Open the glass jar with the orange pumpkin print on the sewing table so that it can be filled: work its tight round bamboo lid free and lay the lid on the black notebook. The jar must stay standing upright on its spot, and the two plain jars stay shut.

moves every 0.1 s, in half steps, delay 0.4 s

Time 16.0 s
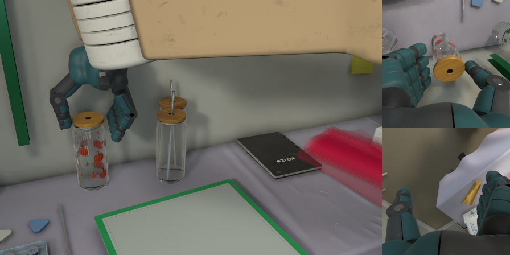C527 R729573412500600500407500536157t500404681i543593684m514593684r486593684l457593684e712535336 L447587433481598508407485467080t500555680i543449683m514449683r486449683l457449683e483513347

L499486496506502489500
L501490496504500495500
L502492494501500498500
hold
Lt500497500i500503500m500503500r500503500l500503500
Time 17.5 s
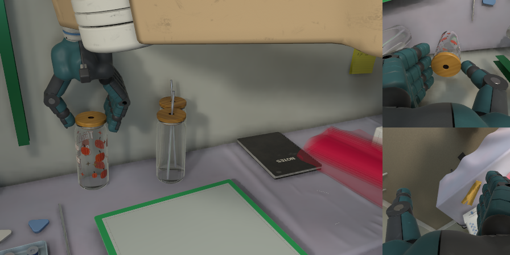C527 R729573412500600500407500536157t500404681i543593684m514593684r486593684l457593684e712535336 L447583433499599514405504470062t500544680i543456683m514456683r486456683l457456683e482510348

L502490494t500482496m500510498
L502486494t500482496m500508498r500508498
L502478494
L502476494t500483497i500508499m500508499r500507499l500507499
L502482494i500507499
L502488494t500484497
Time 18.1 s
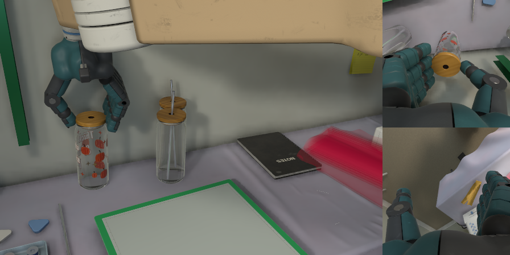C527 R729573412500600500407500536157t500404681i543593684m514593684r486593684l457593684e712535336 L447583434499599514405504470060t500544680i543459684m514459684r486459684l457459684e482509348

Lm500507499
hold
hold
L508500490501500496500
L512508489503500492500
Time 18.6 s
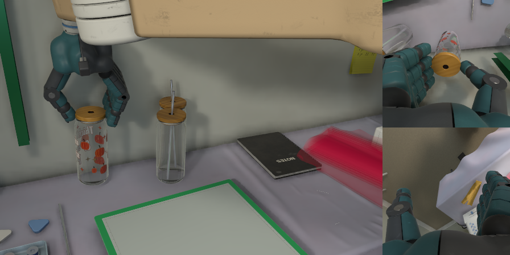C527 R729573412500600500407500536157t500404681i543593684m514593684r486593684l457593684e712535335 L447580434499599514405504470060t500544680i543458684m514458684r486458684l457459684e482508348

L510512491
L505510493t500488498i500505499m500506499r500505499l500505499
L502504494503500499500t500496500i500502500m500502500r500502500l500502500
Lt500501500i500499500m500499500r500499500l500499500
L503496492t500501500i500499500m500499500r500499500l500499500
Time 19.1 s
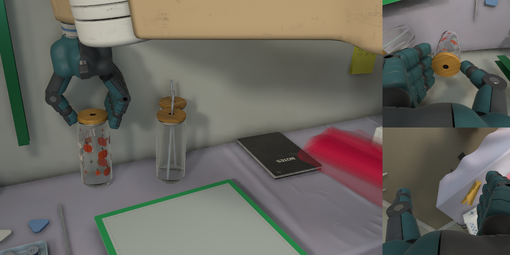C527 R729573412500600500407500536157t500404681i543593684m514593684r486593684l457593684e712535335 L448583433503599515405507470060t500544680i543458684m514458684r486458684l457459684e482509347

Lt500502500i500498500m500498500r500498500l500498500
Lt500502500i500497500m500497500r500497500l500498500
Lt500506500i500494500m500494500r500494500l500494500
Lt500511500i500492500m500490500r500492500l500492500
Lt500508500m500493500
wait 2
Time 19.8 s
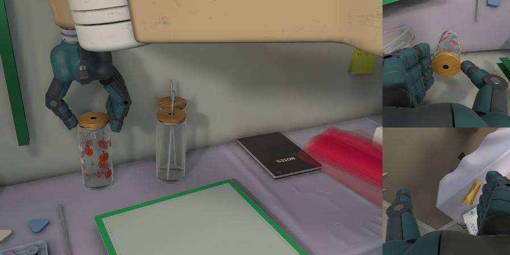C527 R729573412500600500407500536157t500404681i543593684m514593684r486593684l457593684e712535336 L448584433503599516405508470065t500547680i543456684m514456684r486456684l457456684e482509347

hold
L502494494499500502500
L504496495497498508500
L506500496495498515500
L504502495495498520500
L504502495495498520500
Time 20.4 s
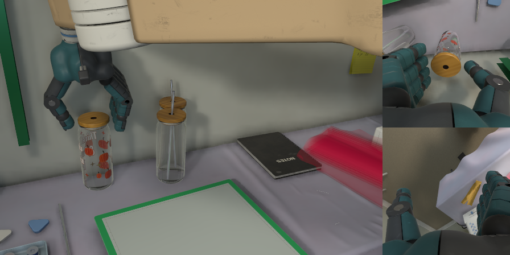C527 R729573412500600500407500536157t500404681i543593684m514593684r486593684l457593684e712535336 L448584433503599516405508470081t500555680i543448684m514448684r486448684l457448684e482509347

L504500495495498520500
L504500495494498517500
L502498494496498511500
L504498495
hold
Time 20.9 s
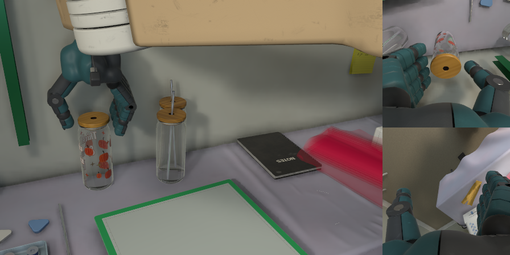C527 R729573412500600500407500536157t500404681i543593684m514593684r486593684l457593684e712535336 L448585433490599512405494468081t500555680i543448684m514448684r486448684l457448684e481511346

Lt500497501i500503500m500503500r500503500l500503500
Li500501500m500501500r500501500l500501500
Lt500492500i500503500m500503500r500503500l500503500
Lt500499500i500501500m500501500r500501500l500501500
Lt500494499i500503499m500503499r500503499l500503499
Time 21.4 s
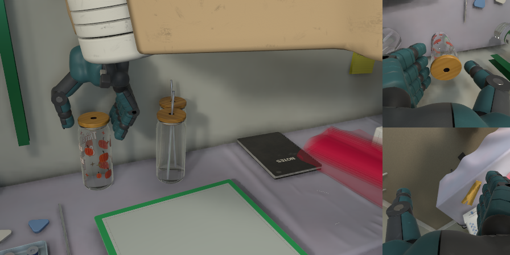C527 R729573412500600500407500536157t500404681i543593684m514593684r486593684l457593684e712535336 L449586433482598508407485467081t500555680i543448684m514448684r486448684l457448684e482512346

Lt500499500i500502500m500502500r500502500l500502500
Lt500496500
Lt500490499i500504500m500504500r500504500l500504500
Lt500495500i500505500m500505500r500505500l500505500
Li500510500m500510500r500510500l500510500
Lt500502500i500512500m500512500r500512500l500512500
Lt500497500i500501500m500501500r500501500l500501500
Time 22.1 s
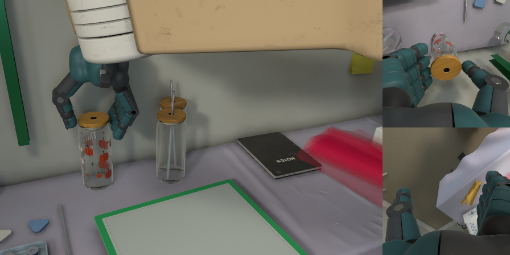C527 R729573412500600500407500536157t500404681i543593684m514593684r486593684l457593684e712535336 L449586433482598508407485467069t500547680i543453684m514453684r486453684l457453684e482512346

Lt500487498i500500499m500499499r500499499l500500499
Lt500478496i500502499m500500499r500500499l500502499
Lt500478495i500506499m500505499r500505499l500506499
L502496494499500502500t500480496i500509499m500510499r500510499l500509499
L502498494500500506500
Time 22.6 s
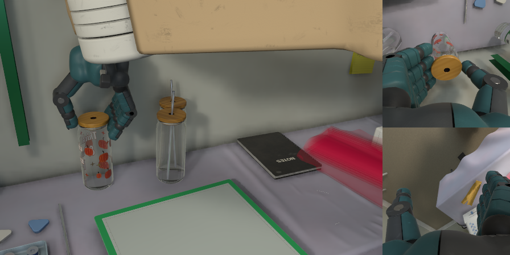C527 R729573412500600500407500536157t500404681i543593684m514593684r486593684l457593684e712535336 L449586433482598509407485467060t500546680i543460684m514460684r486460684l457460684e482512346

L502500494499500508500
L500502494497500509500r500510498
L499502496497500509500
L498504495498500512500
L498506493498500512500
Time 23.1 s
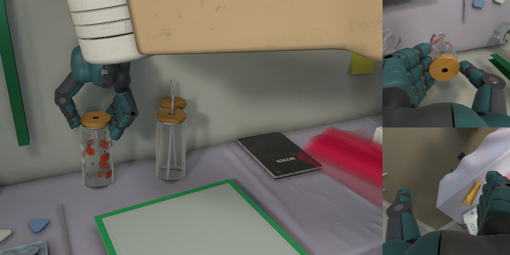C527 R729573412500600500407500536157t500404681i543593684m514593684r486593684l457593684e712535336 L449586433479597508407483468057t500541680i543459684m514459684r486459684l457459683e482513346

R499496496 L498506493496500511500
hold
hold
hold
hold
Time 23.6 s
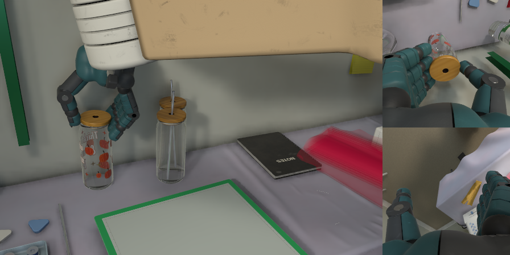C527 R729573412500600500407500536157t500404681i543593684m514593684r486593684l457593684e711535336 L449586433473596506408476468056t500541680i543460683m514460683r486460683l457460683e483515347

L496502494499500502500
L495496496500500500500t500485497i500506499m500506499r500506499l500506499
L497496497t500495499i500502500m500502500r500502500l500502500
Lt500501500i500499500m500499500r500499500l500499500
Lt500501500i500499500m500499500r500499500l500499500
Lt500502500i500498500m500498500r500498500l500498500
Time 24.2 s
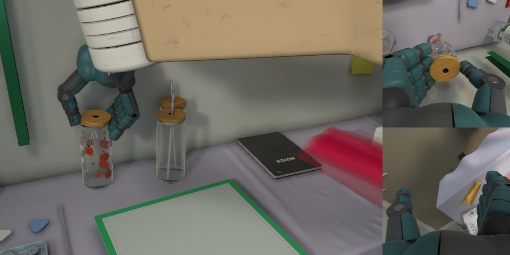C527 R729573412500600500407500536157t500404681i543593684m514593684r486593684l457593684e711535336 L449586433473596506408476469055t500541680i543460683m514460683r486460683l457460683e483515348

L502496494t500502500i500497500m500497500r500498500l500498500
Lt500507500i500494500m500494500r500494500l500494500
Lt500512500i500491500m500488500r500491500l500491500
Lt500512500i500493500m500491500r500493500l500493500
Lt500507500m500495500
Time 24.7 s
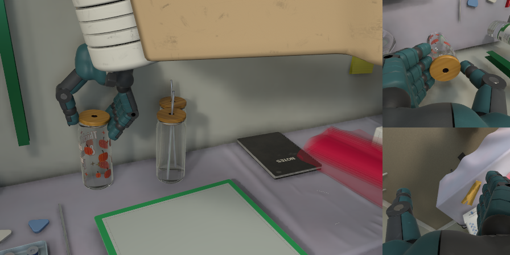C527 R729573412500600500407500536157t500404681i543593684m514593684r486593684l457593684e712535336 L449585434473596505408476469060t500544680i543458683m514458683r486458683l457458683e483515348

Lt500503500m500499500
hold
L500494494501500498500
L498492493504500489500
L496490492508502477500
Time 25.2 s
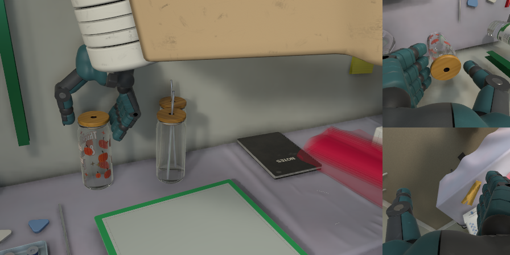C527 R729573412500600500407500536157t500404681i543593684m514593684r486593684l457593684e712535335 L449585434473596505408476469079t500554680i543449683m514449683r486449683l457449683e483515348

L494488492510502472500
L494486492510502472500
L498488493508502477500
L499490496507502486500
L502492494505500493500
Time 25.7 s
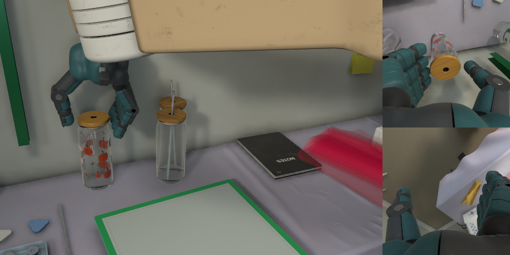C527 R729573412500600500407500536157t500404681i543593684m514593684r486593684l457593684e712535335 L448585433486599510406490469079t500554680i543449683m514449683r486449683l457449683e482511347

hold
L502496494500500500500
L502496494
Lt500494500i500506500m500506500r500506500l500506500
Lt500489500i500511500m500511500r500511500l500511500
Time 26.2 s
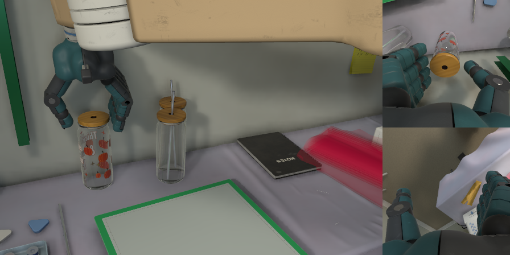C527 R729573412500600500407500536157t500404681i543593684m514593684r486593684l457593684e712535335 L448583433499599515405504470079t500554680i543449683m514449683r486449683l457449683e481509346

Lt500488500i500512500m500512500r500512500l500512500
L502494494t500498500i500501500m500501500r500501500l500501500
Lt500493499i500502500m500502500r500502500l500502500
Lt500485497i500504499m500504499r500504499l500504499
Lt500480496i500508499m500508499r500508499l500508499
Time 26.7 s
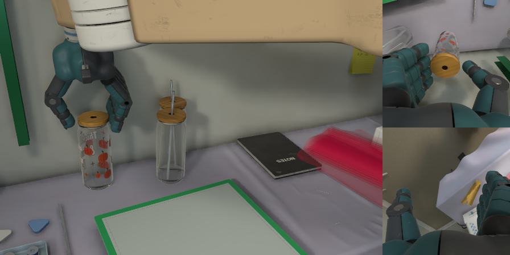C527 R729573412500600500407500536157t500404681i543593684m514593684r486593684l457593684e712535335 L448584433499599514405504470064t500547680i543458683m514458683r486458683l457458683e482509347

Lm500508499r500508499
Lt500481496i500510498m500511498r500511498l500510498
Lt500482497l500509499
L502492494i500509499
L502486494t500483497m500509499r500509499
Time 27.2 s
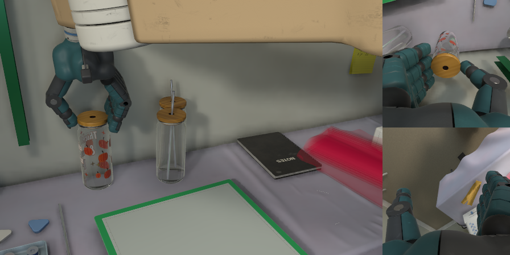C527 R729573412500600500407500536157t500404681i543593684m514593684r486593684l457593684e712535335 L448584433499599514405504470060t500544680i543459683m514459683r486459683l457459683e482509347

L502480494
L503476492i500508499
L503478492t500483497
Ll500508499
Lt500484497
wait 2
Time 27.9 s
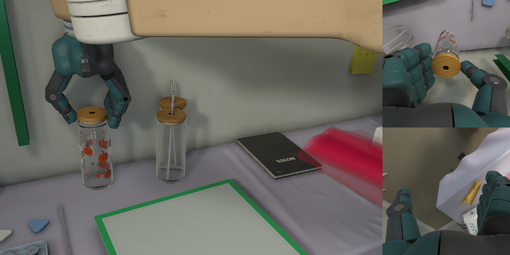C527 R729573412500600500407500536157t500404681i543593684m514593684r486593684l457593684e712535335 L448580433499599514405504470060t500544680i543459684m514459684r486459684l457459684e481507346

L507474487496500499500
L514450479492500497500
L529428472492500497500
L547420470492500497500
L564420474492500497500
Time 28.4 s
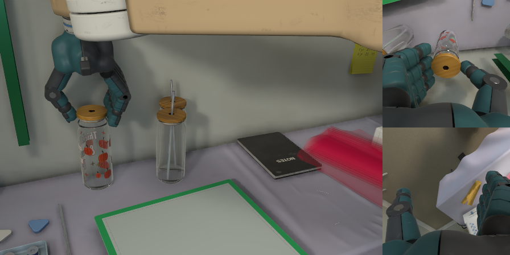C527 R729573412500600500407500536157t500404681i543593684m514593684r486593684l457593684e712535335 L448578433500599513405504470060t500544680i543459684m514459684r486459684l457459684e481506346

L581432482491500497500
L593450495491500497500
L600466505491500495500
L605478509
L606488512
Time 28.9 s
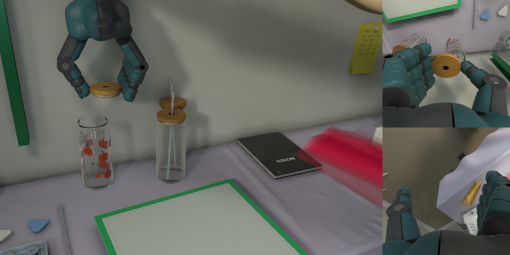C527 R729573412500600500407500536157t500404681i543593684m514593684r486593684l457593684e712535335 L460562428501600506405503469060t500544680i543459684m514459684r486459684l457459684e479491342

L605498514
L605506516
L602512519
L599516520
L600522524
